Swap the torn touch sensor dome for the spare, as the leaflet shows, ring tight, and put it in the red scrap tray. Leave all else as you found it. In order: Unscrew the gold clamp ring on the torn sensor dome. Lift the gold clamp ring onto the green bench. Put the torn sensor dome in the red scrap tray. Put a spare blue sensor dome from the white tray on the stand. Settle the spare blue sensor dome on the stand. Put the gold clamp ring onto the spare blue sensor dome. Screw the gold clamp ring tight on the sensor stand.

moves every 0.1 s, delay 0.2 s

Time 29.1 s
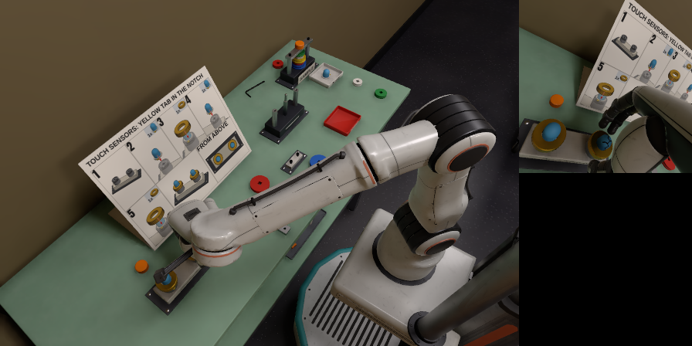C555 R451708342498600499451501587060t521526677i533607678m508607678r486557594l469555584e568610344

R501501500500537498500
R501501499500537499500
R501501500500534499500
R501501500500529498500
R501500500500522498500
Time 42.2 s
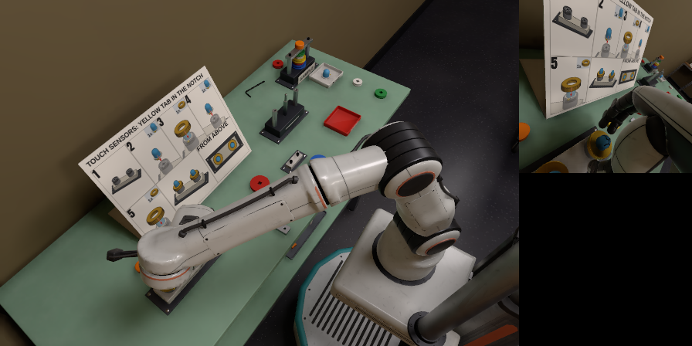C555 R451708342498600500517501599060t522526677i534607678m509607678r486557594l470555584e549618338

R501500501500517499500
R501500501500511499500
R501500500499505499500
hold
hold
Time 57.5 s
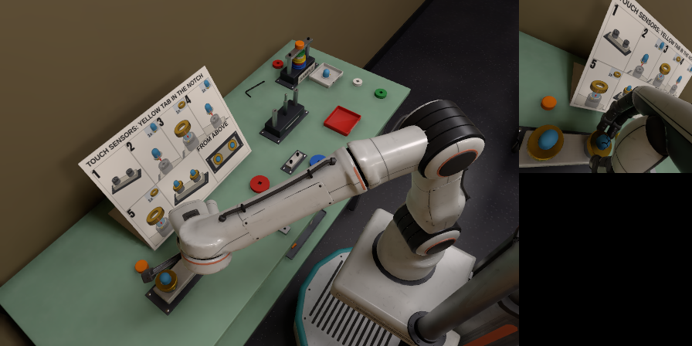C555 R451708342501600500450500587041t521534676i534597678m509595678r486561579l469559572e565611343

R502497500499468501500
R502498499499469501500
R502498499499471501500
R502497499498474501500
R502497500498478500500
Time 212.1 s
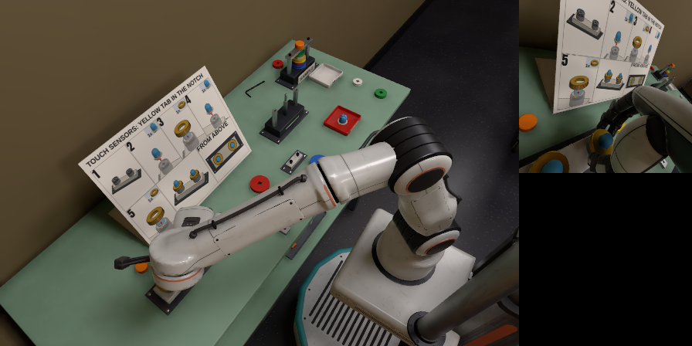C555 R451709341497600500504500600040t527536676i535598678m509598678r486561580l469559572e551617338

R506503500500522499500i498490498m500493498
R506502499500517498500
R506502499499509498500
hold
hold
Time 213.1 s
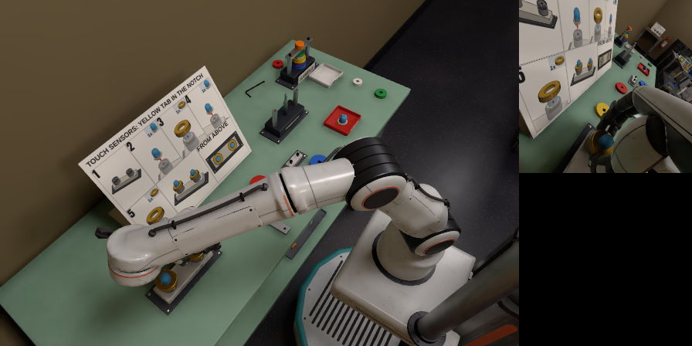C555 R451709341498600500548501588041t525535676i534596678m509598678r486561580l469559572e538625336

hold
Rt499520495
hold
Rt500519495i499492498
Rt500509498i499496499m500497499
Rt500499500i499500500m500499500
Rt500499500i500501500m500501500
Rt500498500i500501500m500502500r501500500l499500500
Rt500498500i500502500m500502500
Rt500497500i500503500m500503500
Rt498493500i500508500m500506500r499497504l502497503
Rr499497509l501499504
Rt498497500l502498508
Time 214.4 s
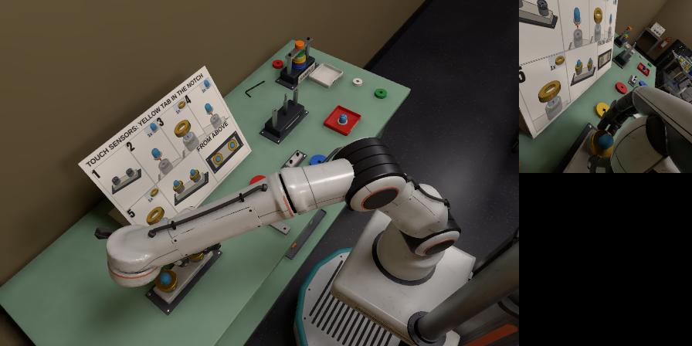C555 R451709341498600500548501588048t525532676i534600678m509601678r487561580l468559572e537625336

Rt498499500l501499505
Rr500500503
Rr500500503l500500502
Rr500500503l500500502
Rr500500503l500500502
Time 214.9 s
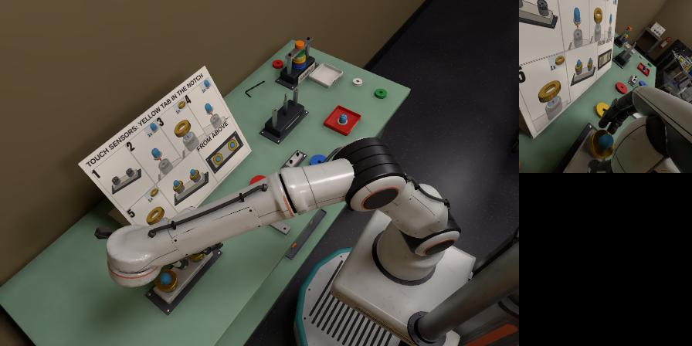C555 R451709341498600500548501588060t522526676i534607678m509606678r486558590l469556580e537625336

Rl500500502
R503500500500497499500r500499502l501500502
R506502499499492499500
R506502499499486500500l501499501
R504500499500479500500l500499501
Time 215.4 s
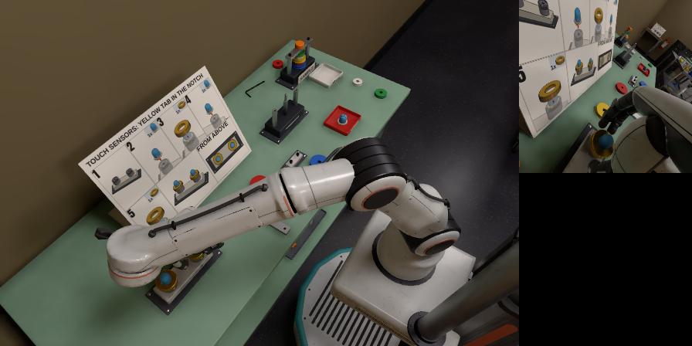C555 R451710341499600500545500589060t521526676i534607678m509606678r486557594l470556583e539624336

R502498500500473500500
R501498501500467501500
R502498501499464501500
R502498500499462501500
R501498500500463501500
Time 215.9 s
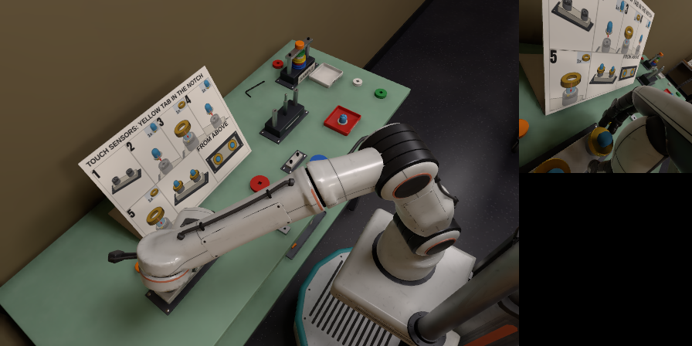C555 R452710341500600499505501600060t521526676i534607678m509606678r486557594l469555584e550617338

R501498501500463502500
R501498501499463502500
R502497501499463502500
R501498501499464502500
R501498502499466501500
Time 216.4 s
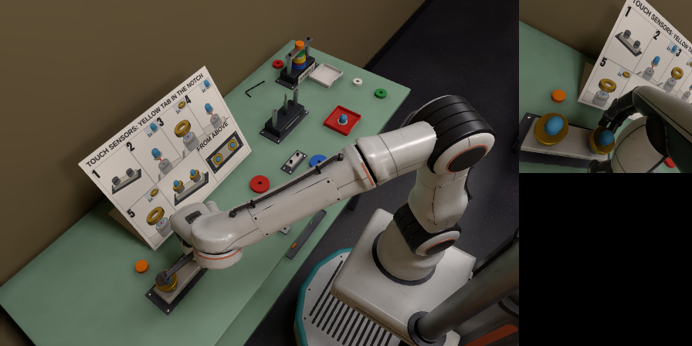C555 R452710342501600498439502579060t521526676i534607678m509606678r486557594l469555584e569610344

R501498502499469501500
R501498502499474502500
R501498502499478502500
R500498502499480501500
R500498501499481501500
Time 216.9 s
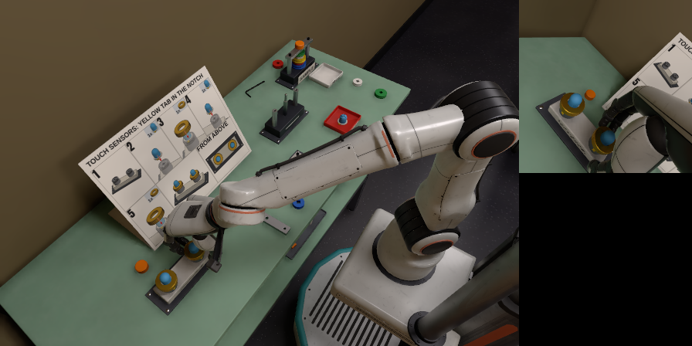C555 R452710342501600498403502526060t521526676i534607678m509606678r486557594l469555584e580607349

R500499501499481501500
R501499502499481500500
R501499502498481500500
R501499501498481500500
R500499501499480500500
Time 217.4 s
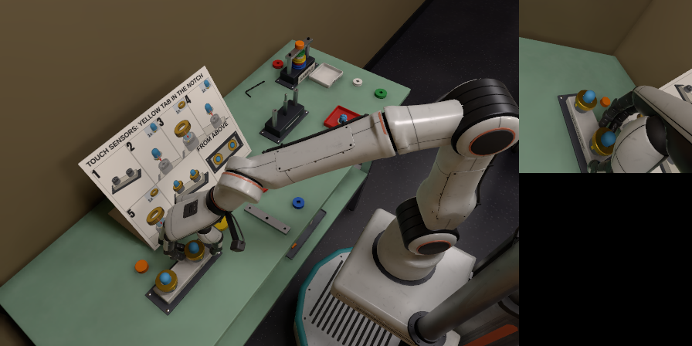C555 R452710342502600499400502492060t521526676i534607678m509607678r486557594l469555584e580607350

R500499501499479501500
R500499501498477501500
R500498501498473500500
R500499501499470499500
R501499501499467500500
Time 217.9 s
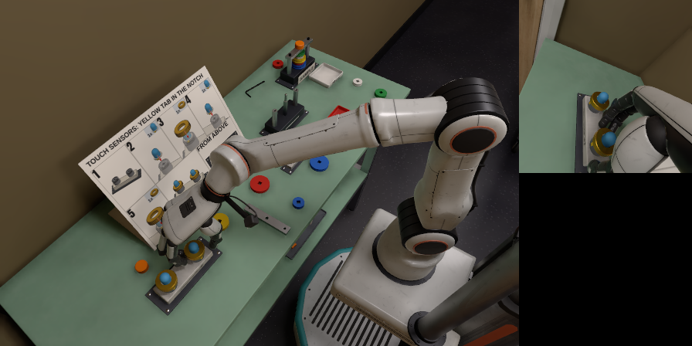C555 R451710342501600499413501450060t521526676i534607678m509607678r486557594l469555584e572609352

R501499501499465500500
R500499501499467499500
R500500501499472499500
R501500501499480499500
R501499501499486499500
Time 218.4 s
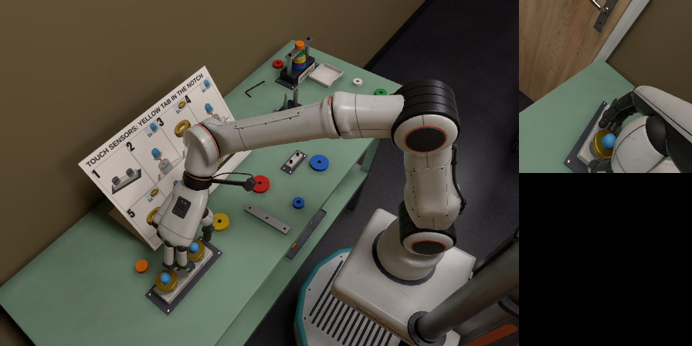C555 R451710342501600500453501412060t521526676i534607678m509607678r486557594l469555584e559612356

R501499501499492499500
R501499501499497499500
hold
hold
Rt500505500i500494500m500494500
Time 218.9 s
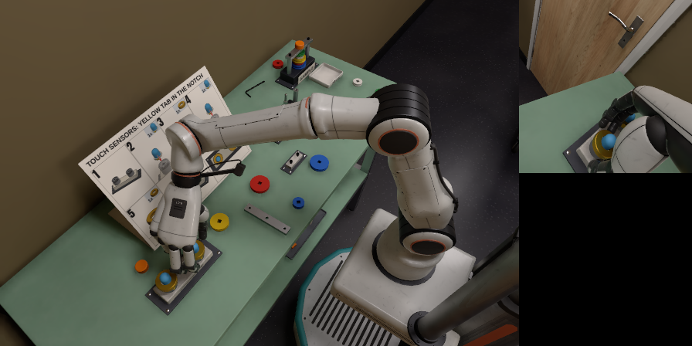C555 R451710342502600500475500403060t521526676i534607678m509607678r486557594l469555584e552616357

hold
Rt500505500i500494500m500494500
Rt500504500i500494500m500499500
Ri500494499
Rt500504500i500494499m500500499
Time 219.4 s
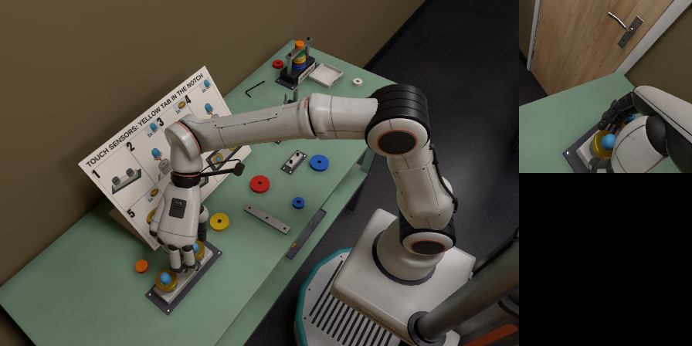C555 R451710342502600499475500403048t522531677i534600678m509601679r486557594l469555584e551616357

Rt500504500i500498500
Rt500499500i499500500m500499499
Rt500508498i499496499m500494499r500501498l501501499
Rt501518495i498490497m500489497r500500496l501501496
Rt502527493i498487497m500486496r500500496
Rr500500496l501501496
Ri498487497m499486496r500500496l501501497
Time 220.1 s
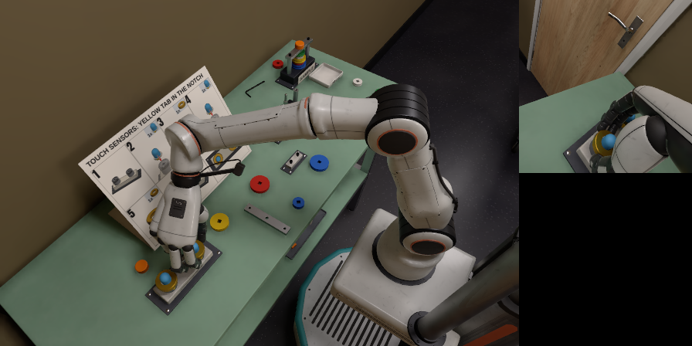C555 R451710342502600499475500403041t522536676i534595678m509601678r486557592l470556583e551616357

Rr500500496l501501497
Rr500501496l500501497
Rr500501496l500501497
hold
R501498500500503500500r499501496l500501497
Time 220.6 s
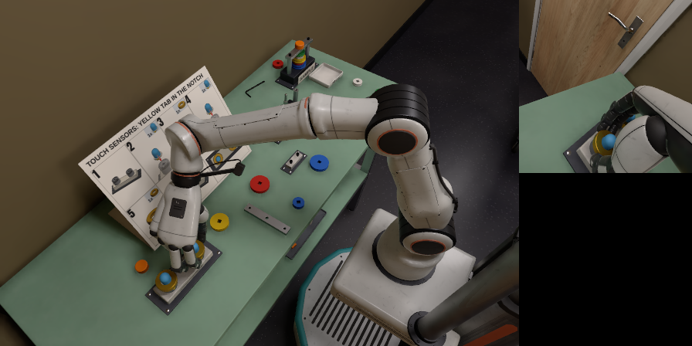C555 R451710342502600499475500403040t522536676i533595678m508600678r486557586l470558577e551616357

R501499500500508500500
R501499500501515500500
R501499500501522500500r500502499
R501499500501527501500
R501498500501528501500
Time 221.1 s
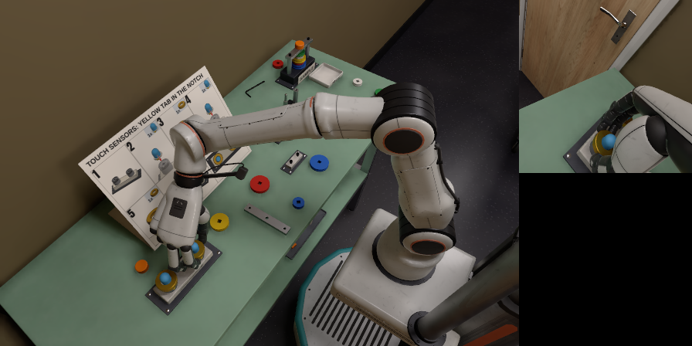C555 R451710342503600499464500407040t522536676i533595678m508600678r486558581l469559573e555614357

R501499500501528501500t501525493r499502499l500500499
R501499500501528501500
R501499500501528501500
R501499501501527501500
R501499501502525500500
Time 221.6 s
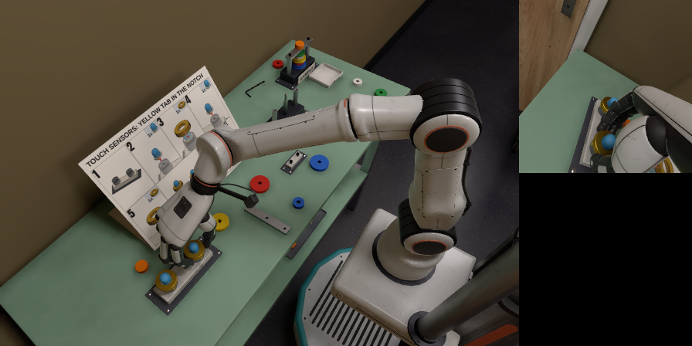C555 R451710341503600498422501437040t522536676i533595678m508600678r485561580l469559572e569609353

R501499501502523500500
R502499501502521500500
R502499501501520500500
R502499501501519500500
R501499501502519499500
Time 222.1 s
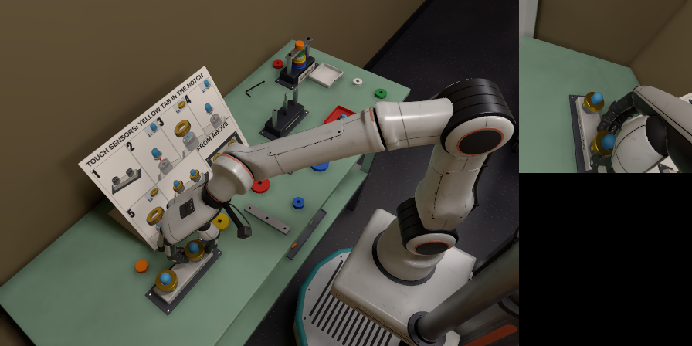C555 R451710341502600498402501478040t522536676i534595678m508600678r485561579l469559572e578608350

R501499501502520499500
R502499501502520499500
R502499501501521499500
R502499501501524499500
R501499502502527499500
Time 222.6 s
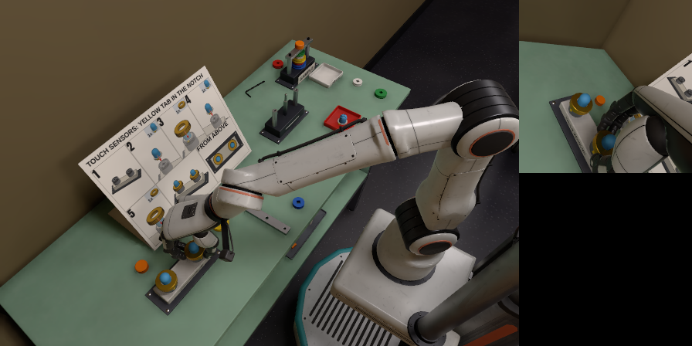C555 R451710341501600498401501515040t522536676i534595678m508600678r485561579l469559572e580607349

R501499502502528499500
R502499501502528499500
R502499501501528498500
R502499502501528498500
R502499501501528498500
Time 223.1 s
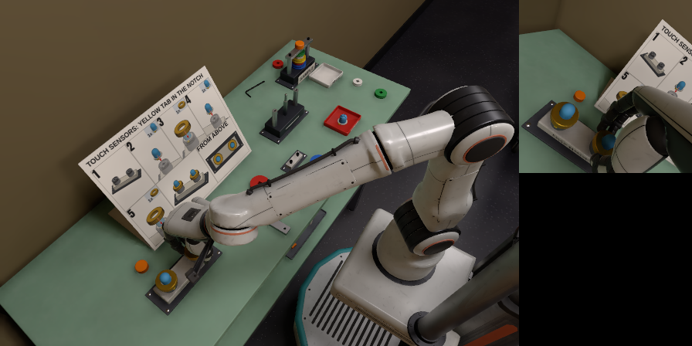C555 R450710341500600498420501560040t522536676i534595678m508600678r485561579l469559572e574608346

R502499501501529498500
R502499501501529498500
R503499501501529498500
R503499501500528498500t499525493m500486495
R503499501500528499500
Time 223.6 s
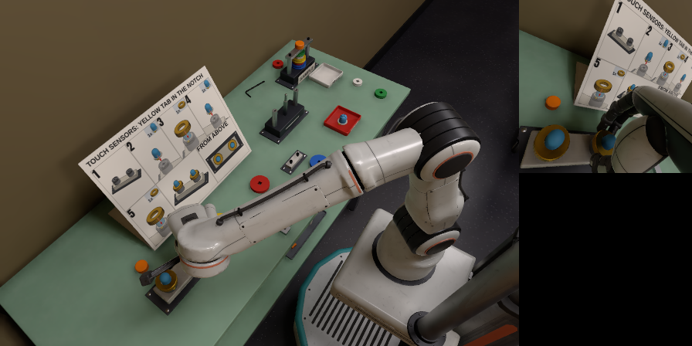C555 R450710341500600499466501594040t522536676i534595678m508600678r485561579l469559572e558613340

R503499501500528499500
R503499501500528498500
R503499501500529498500
R503499501500529498500
R504499501500524499500
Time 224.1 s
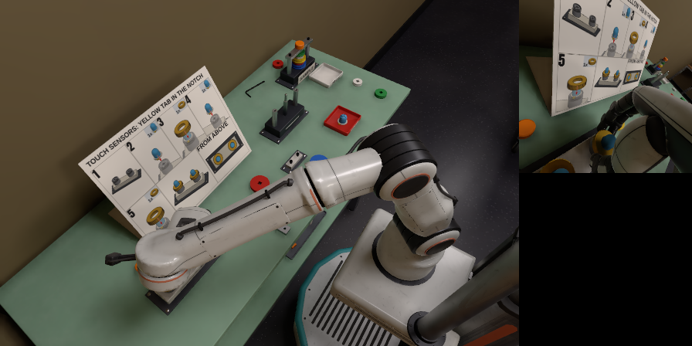C555 R450710342500600500518500598040t522536676i534595678m509600678r485561579l469559572e543621336

R504499500500517499500
R503499500499509499500
R503499500499504499500
hold
hold
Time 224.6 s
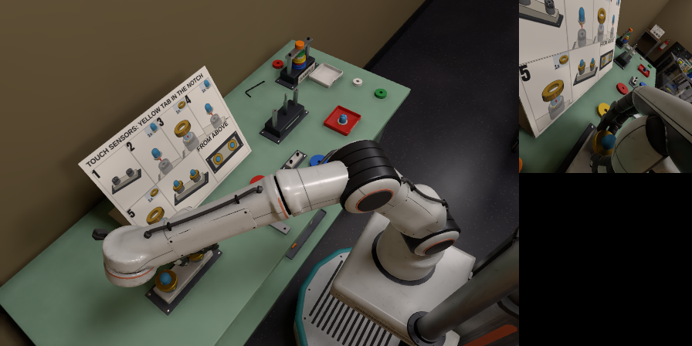C555 R449710342500600500548500588040t522536676i534595678m509600678r485561579l469559572e536626336

R501499500500500500500
hold
R502499500
hold
R501499500500500500500
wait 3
Rt499520495i499490497m500489496
Rt500508499i500496499m500496499
Rt500499500i500501500m500501500r501500500l499500500
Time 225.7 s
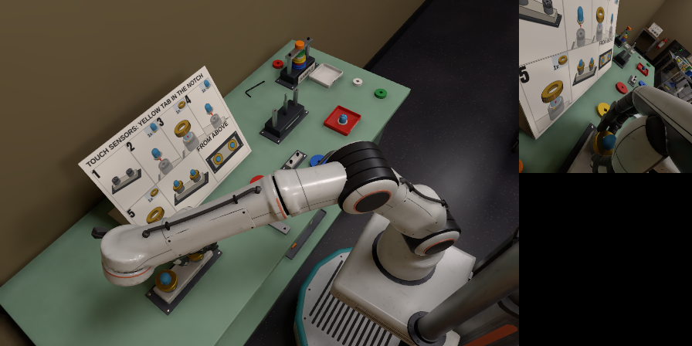C555 R449710342500600500549500587040t521536676i533594678m508600678r485561579l469559572e535627336

hold
Rt500499500i499502500m500501500
Rt500498500i500502500m500502500
Rt500495500i500506500m500505500r499499501l501499501
Rt500492500i500510500m500507500r499499502l501500504
Rt500494500i500508500m500504500r500497509l501499505
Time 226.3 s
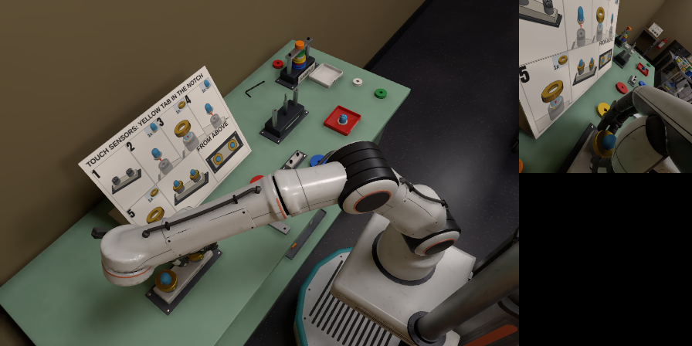C555 R449710342500600500549500587049t521532676i534599678m508605678r486561580l468559572e535627336

Rm501500500r500498506l502497508
Rl502498506
Rr500498505l500501504
Rm500499500l500500503
Rr500499504
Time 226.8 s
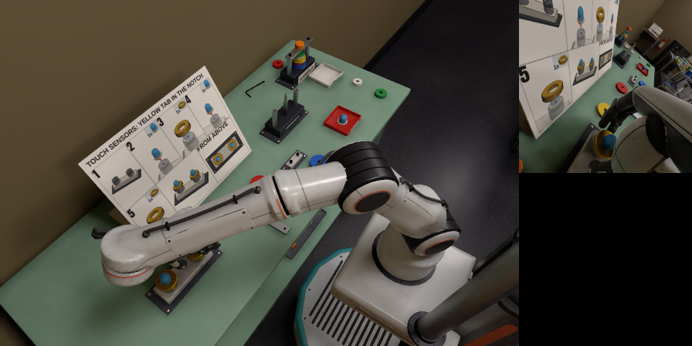C555 R449710342500600500549500587060t521526676i534607678m509607678r486558588l469557581e535627336

Rr500501502
R503499500499495499500r500501502l501499501
R504499500499489499500
R504498500500483500500
R502498500500477500500
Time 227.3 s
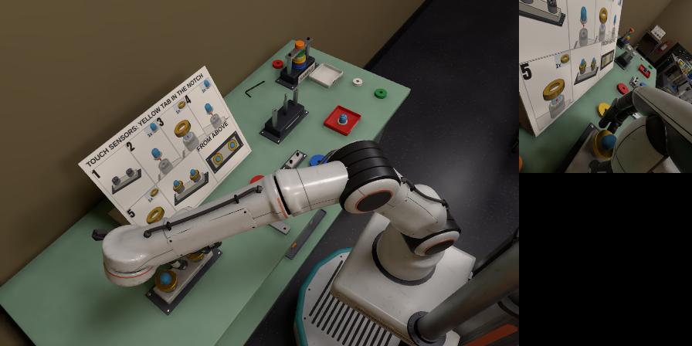C555 R450710342501600499542500591060t521526676i534607678m509607678r486557594l470555584e537626336

R502498499500471500500
R502498499500466501500
R502498500500463501500
R502498500499463501500
R501498500499462501500
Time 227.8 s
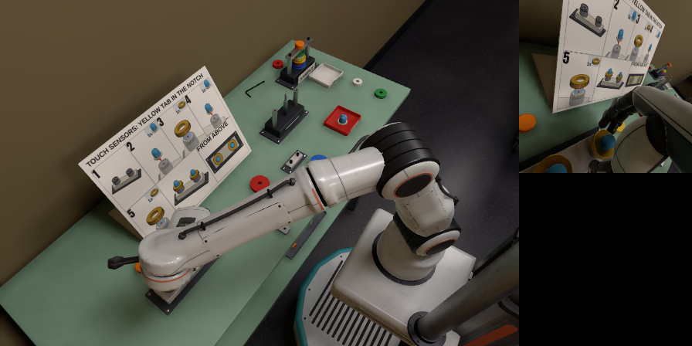C555 R450710342502600500495500600060t521526676i534607678m509607678r486557594l470555584e548618337

R501497500499462501500
R502497500500463501500
R502498501499463501500
R502498501499463501500
R502498501499464502500
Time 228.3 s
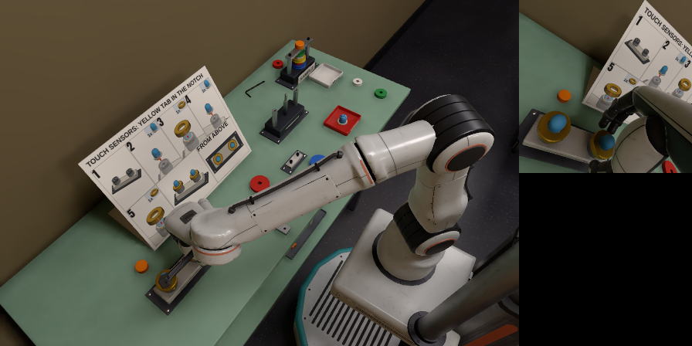C555 R450710342503600500426502567060t521526676i534607678m509607678r486557594l470555584e570609345

R502498501499468502500
R501498502498475501500
R500498502498478501500
R501498502499479501500
R501498501499480501500
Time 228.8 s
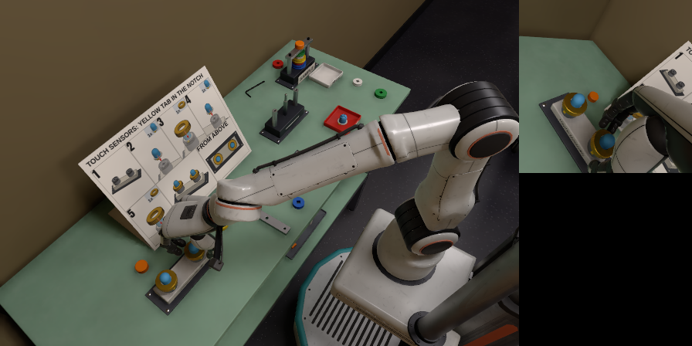C555 R450710342503600501402502521060t521526676i534607678m509607678r486557594l470555584e578608348

R501498501499481500500
R501498502499481500500
R501499502498480500500
R501499501498480500500
R500499501498480500500
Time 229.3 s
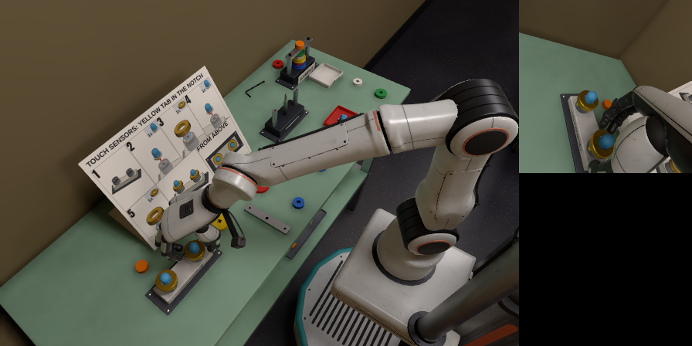C555 R450709342502600502401502483060t521526676i534607678m509607678r486557594l470555584e578608350

R500498501499479500500
R501499500499476500500
R501499500498473500500
R501499501498470500500
R500499501498466499500
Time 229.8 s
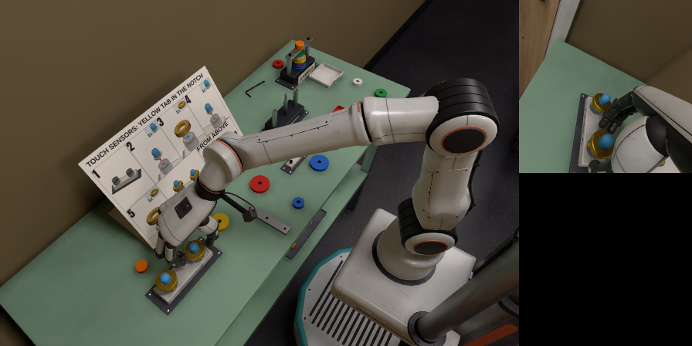C555 R450709342501600502417502444060t521526676i534607678m509607678r486557594l470555584e572609352

R501499501498466499500
R501500501498470499500
R501499501499476499500
R501499501499482498500
R501499501499489498500
